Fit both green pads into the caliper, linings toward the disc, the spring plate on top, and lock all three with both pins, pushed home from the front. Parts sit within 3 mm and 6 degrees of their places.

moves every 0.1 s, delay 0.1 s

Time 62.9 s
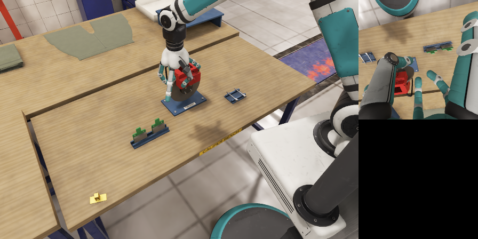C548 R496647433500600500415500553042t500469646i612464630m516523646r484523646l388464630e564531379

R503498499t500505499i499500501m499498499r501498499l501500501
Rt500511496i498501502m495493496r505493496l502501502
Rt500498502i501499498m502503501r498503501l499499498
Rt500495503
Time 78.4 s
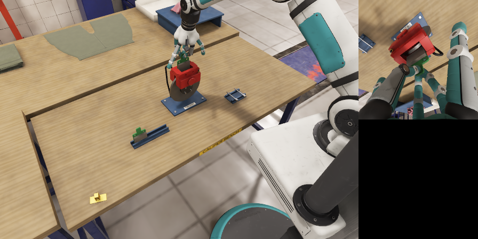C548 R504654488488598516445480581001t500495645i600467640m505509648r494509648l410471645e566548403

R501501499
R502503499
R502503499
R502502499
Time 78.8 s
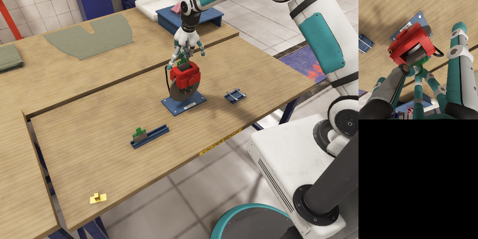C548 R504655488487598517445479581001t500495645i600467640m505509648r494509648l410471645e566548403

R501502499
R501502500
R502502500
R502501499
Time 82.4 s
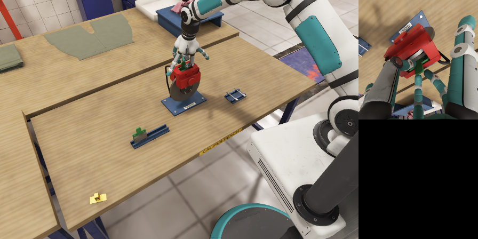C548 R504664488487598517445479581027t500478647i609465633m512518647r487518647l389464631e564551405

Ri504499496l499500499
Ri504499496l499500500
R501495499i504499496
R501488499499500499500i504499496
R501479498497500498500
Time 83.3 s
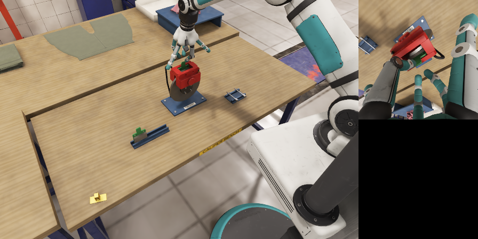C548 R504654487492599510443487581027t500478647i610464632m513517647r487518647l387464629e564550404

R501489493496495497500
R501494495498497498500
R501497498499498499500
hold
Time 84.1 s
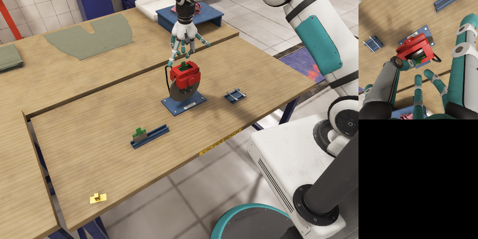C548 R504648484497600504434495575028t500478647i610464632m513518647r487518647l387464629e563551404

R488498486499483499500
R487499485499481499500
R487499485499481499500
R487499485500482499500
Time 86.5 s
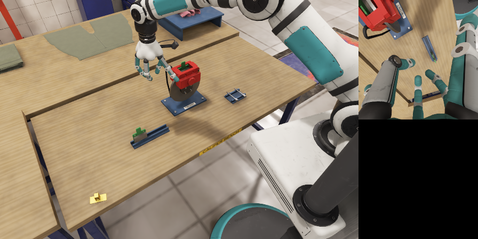C548 R471649447500600500428500430033t500475647i610464632m515520647r485520647l387464629e548552390

R491506483500482500500
R490508483500482500500
R491510483500481500500
R491511483500481500500
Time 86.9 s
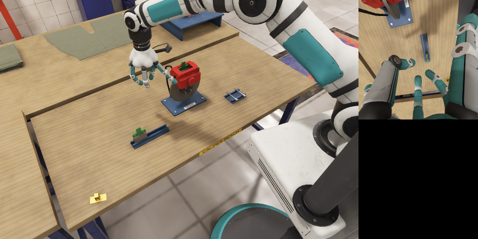C548 R466652440500600500449500414033t500475647i610464632m515520647r485520647l387464629e545552387

R492512483500482501500
R492513483500482501500
R492515484500482500500
R492515485500482500500
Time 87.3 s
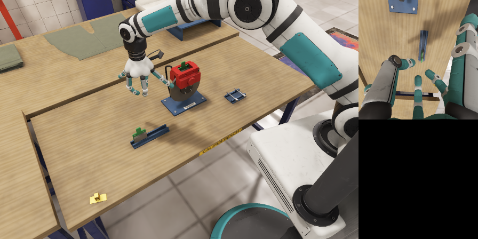C548 R462658433500600500475500403033t500475647i610464632m515520647r485520647l387464629e542554385

R492516486500482500500
R493517486500481500500
R493518487500481501500
R493517489500482501500
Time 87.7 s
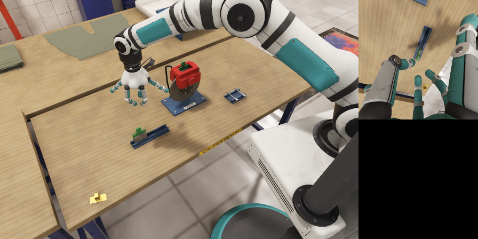C548 R458666428501600500503500400033t500475647i610464632m515520647r485520647l387464629e539558383

R495519490500482500500
R495521491500482500500
R496524491500482501500
R497529492500482501500
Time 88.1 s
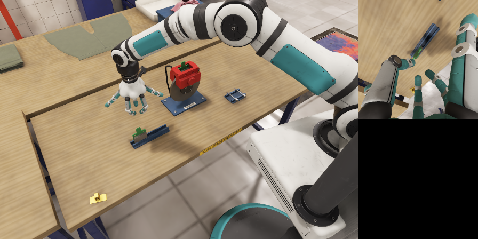C548 R455674423501600500530500404033t500475647i610464632m515520647r485520647l387464629e535564382

R498533493500482500500
R499528495500486500500
R500518497500491501500
R501507498500496501500
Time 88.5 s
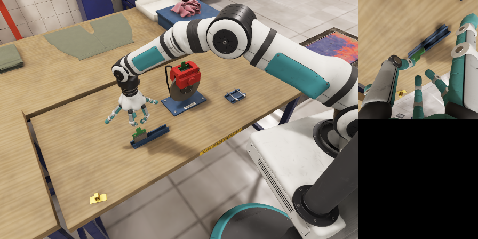C548 R453687421501600500552499415033t500475647i610464632m515520647r485520647l387464629e532571382

R502501499
hold
hold
hold
R501503500
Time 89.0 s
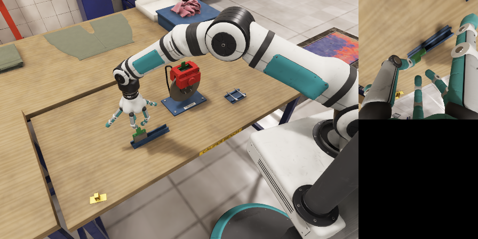C548 R453690420500600500555500417033t500475647i610464632m515520647r485520647l387464629e531572382

R501509500
R501514500
R501516499
R501518499
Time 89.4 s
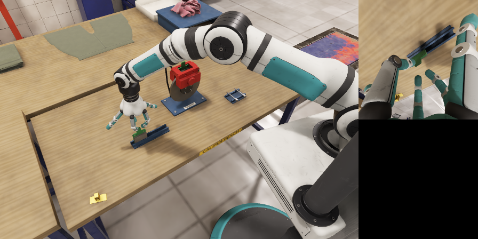C548 R453694421500600500555500417033t500475647i610464632m515520647r485520647l387464629e530575383

R501517499
R501513500501499500500
R501508500
hold
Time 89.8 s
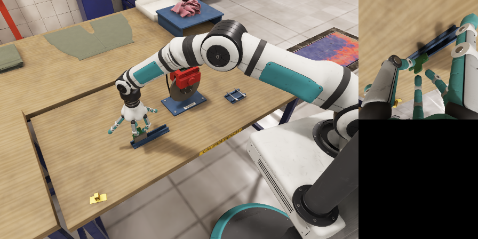C548 R453701421501600500556500417033t500475647i610464632m515520647r485520647l387464629e529580383

hold
hold
Rt500504500i502499498m497497500r503496500
Rt500505500m496495500r504495500
Rt500505500
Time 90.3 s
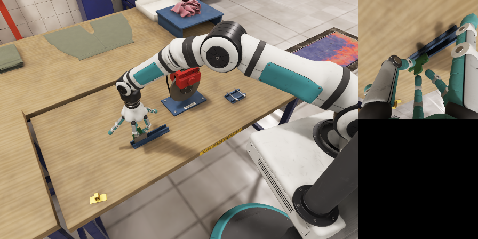C548 R453702421500600500556500417032t500476647i610464632m514520647r486519647l387464629e529581383

Rt500505500m496495499r504495499
Rt500505500m497495499r504495499
Rt500505500m497495500r504495500
Rt500505500m497496500r503496500
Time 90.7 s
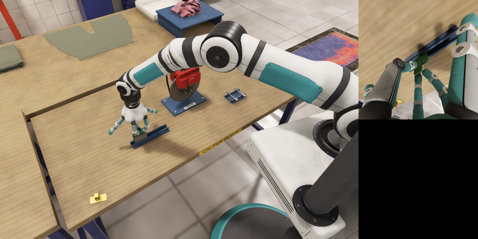C548 R453702421500600500556500417017t500483647i610464631m510514647r491513647l387464629e529581383

Rt500505500m497496500r503496500
Rt500505500m497496500r503495500
Rt500505500m497495500r504495500
Rt500505500m496495500r505494502
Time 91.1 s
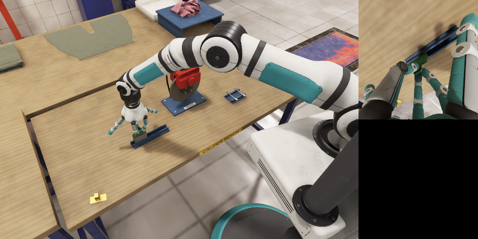C548 R453702421500600500556500417006t500489647i611464631m507509647r493509648l387464629e529581383

Rt500500499m495494501r501499498
Rt500510494i501500499m493492494r507490492l501500501
Rt500519487i498500501m488486486r512484485l504501503
Rt500526481i495501504m485482480r516480482l507502506
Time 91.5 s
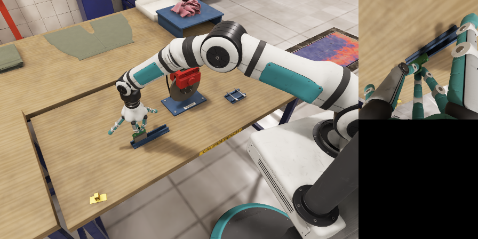C548 R453702421500600500556500417003t500490647i610464632m506507650r494507648l387464630e529581383

Rt500524482i494502505m486482483
Rt500524483i496502503r515480483l506502505
Ri497501502l506502505
Rl506502505
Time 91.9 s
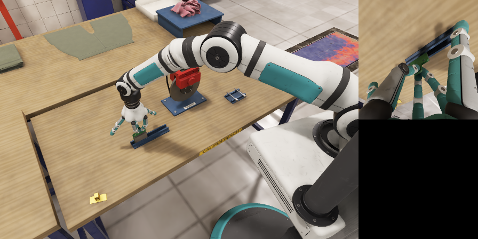C548 R453702421500600500556500417001t500492646i602467639m506507647r495506647l394466636e529581383

R501497500l506502504
Ri502499499l502501502
hold
Rm486483485r515479483l502501501
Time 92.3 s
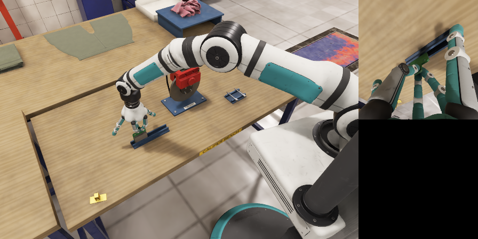C548 R453702421500600500556500417001t500492646i597468642m506507647r495506647l401468641e529581384

hold
hold
R501494500r515479482l503501502
R501488500
R501483500
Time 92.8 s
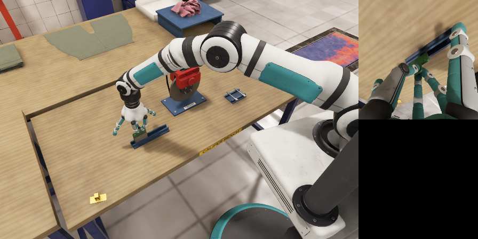C548 R453701421501600500556500417001t500492646i599467640m506507647r495506648l404469642e529581384

R502480499
R501479499m487484486
R501478499
R501480499
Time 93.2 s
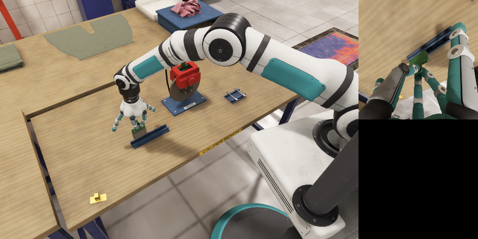C548 R453694421500600500556500417001t500492646i600467640m506507647r495506648l406470643e530576383

R501481499t500524483r515478481l499499499
R501484500
R501488500
Rl501501500
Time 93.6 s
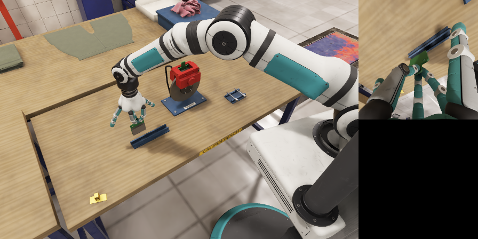C548 R453687421500600500556500417001t500493646i600467640m506507647r495507648l405469643e532571382

hold
Rm487484487l503501501
Rt501524482r516477480l504501502
hold
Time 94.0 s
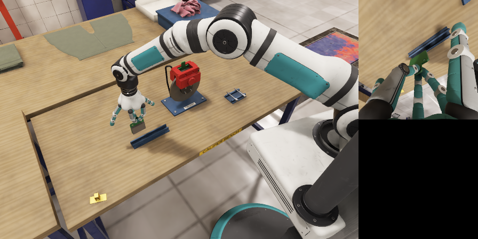C548 R453686421500600500556500417001t500493646i600467640m506507648r495507648l407470643e532571382

hold
hold
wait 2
R502489500500505500500
R503479501500510500500
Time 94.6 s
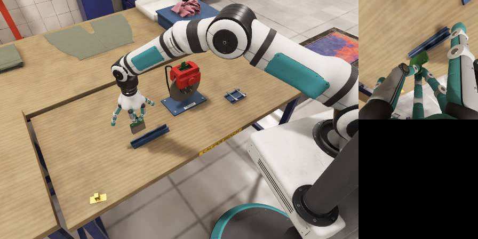C548 R453686421500600500556500417001t500493646i600467640m506507648r495507648l410471645e532571382

R503470502500515501500t501524482m487485487l501500500
R504466502500518500500
R504464504500519500500
R505467504500519500500
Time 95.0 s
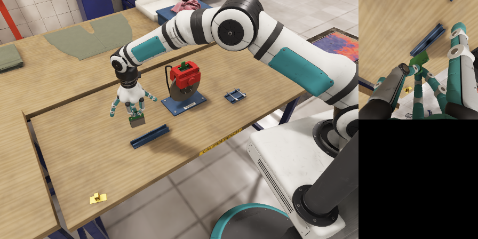C548 R453675422500600500538500408001t500493646i600467640m506507648r495507648l411471645e535564381

R506472505500519500500t501524482m488485488r516476479
R506475505500519500500
R507477506499519500500
R509478507499519500500
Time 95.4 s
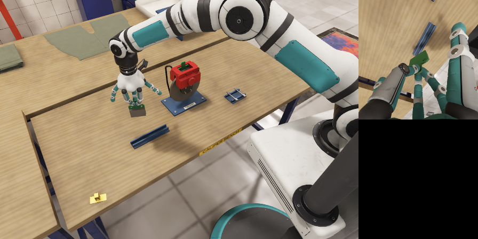C548 R455663424500600500511500401001t500493646i600467640m506507648r495507648l411471645e538558381

R510478509500519500500
R511478510500519499500
R512478510500519499500
R512479511500519500500t501524482m488486489r516476478
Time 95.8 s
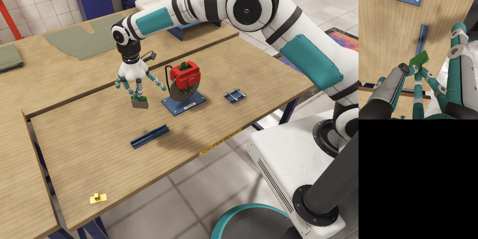C548 R459655428500600500482500402001t500493646i600467640m506507648r495507648l411471645e542553382

R513479512500519500500t501524482
R514481513499519500500t501524482
R514482514499519500500t501524482
R515484514500519500500t501524482
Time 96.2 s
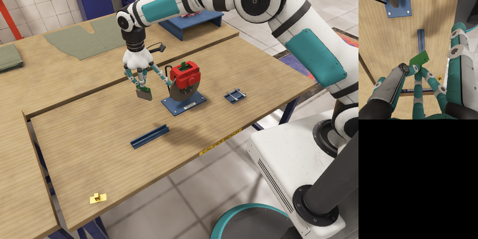C548 R463647433500600499455499411001t500493646i600467640m506507648r495507648l411471645e546549383

R515485514500519500500t502524482
R516487514500519500500t502524482m488487489
R516489514500519500500t502524482
R515490514500519500500t502524482r517475478
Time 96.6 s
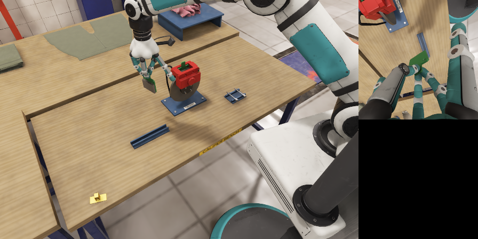C548 R469641440500600499432499427001t500493646i600467640m506507648r495507648l411471645e550546385

R515492514500519500500t502524482
R515495514500519500500t502524482
R515497514500519500500t502524482m489487490r517475477
R514497513500519500500t502524482
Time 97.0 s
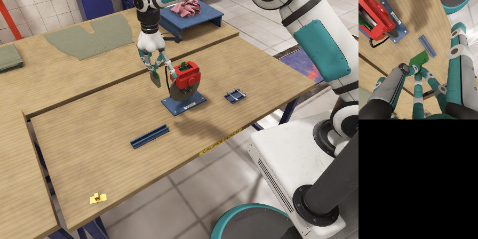C548 R475638446499600499414499449001t500493646i600467640m506507648r495507648l411471645e553544387

R514497513500519501500t502524482
R514497513500519501500t502524482
R515498513500519501500t502524482
R515499514500519500500t502524482
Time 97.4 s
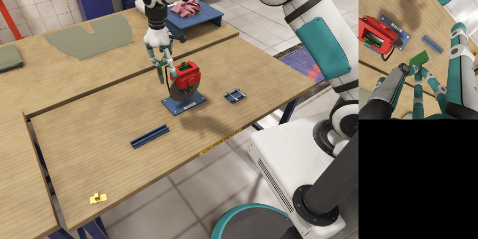C548 R481638452498600499403498475001t500493646i600467640m507507648r495507648l411471645e556543389

R515499514500519500500t502524482
R515499514501519501500t502524481m489488490
R516498514501519501500t502524481r517474476
R516498514501519501500t502524482
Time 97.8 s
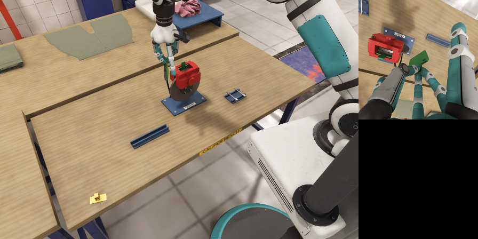C548 R486638459497600500400497504001t500493646i600467640m507508648r495507648l411471645e558543392

R516499515501519500500t502524482
R516499515501519500500t502523482
R517499515501519501500t502523482
R517499514501519501500t502523482
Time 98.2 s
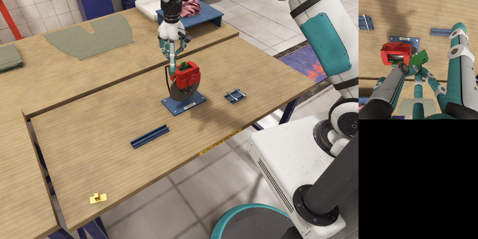C548 R492638465497600502405496532001t500493646i600467640m507508648r495507648l411471645e561542394

R517498514501519500500t503523483m489488491
R517498515501519500500t503523483
R517499516501519500500t503523483
R517499516501519500500t503523482
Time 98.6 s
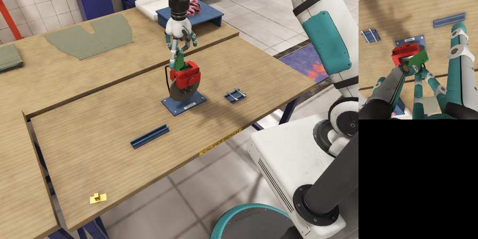C548 R499639472497600504418495557001t500493646i600467640m507508648r496507648l411471645e564542396

R517499515501519500500t503523482
R517499514501518500500t503523482r517473475
R514499511501514500500t503523483
R510499508501510500500t503523483
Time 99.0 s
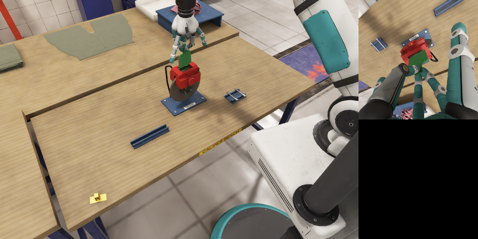C548 R506639479498600506437495577001t500493646i600467640m507508648r495507648l411471645e566543399

Rt503523483
Rt503523483
Rt503523483
Rt503523483
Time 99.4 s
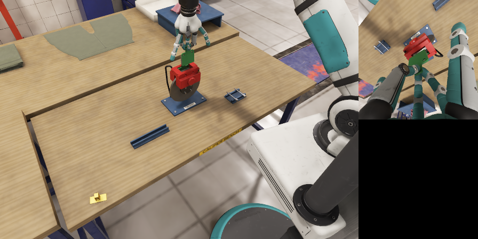C548 R508639481499600506444494583001t500493646i600467640m507508648r495507648l411471645e567543399

Rt503523483
R502499499501500501500t503523482
R502501499t503523482r518473474
R501503499501500502500t503523483m489489491
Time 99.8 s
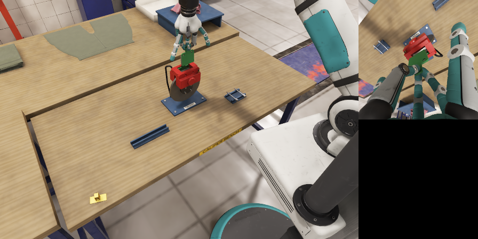C548 R508639481498600507444493583001t500493646i600467640m507508648r496507648l411471645e567543399

R501505499502500502500t503523483
R501505500502500503500t503523483
R501505499502499503500t503521485m485480482r514475479
R501505499502499502500t503521485
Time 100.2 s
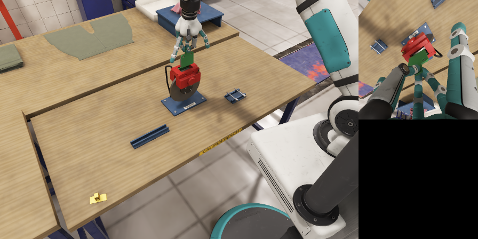C548 R508642481495599509444489582001t500493646i600467640m507508648r496507648l411471645e567542399

R501504499503499502500t503522484m484483484r515474477
R501503499502500502500t503523484m485483485
R501501499t503523484
Rt503523484
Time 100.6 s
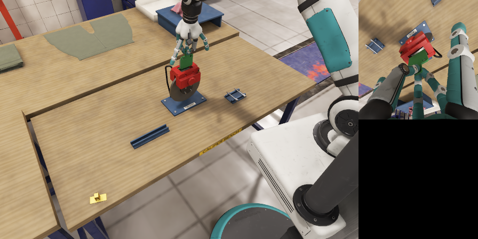C548 R507644481492599512444486582001t500493646i600467640m506507648r495506648l411471645e568541398

Rt503523483
Rt503523483r516474477
R502498499t503523483
Rt503523483
R502498499500499500500t503523483
R501499499t503523483
R501500499500499499500t503523483
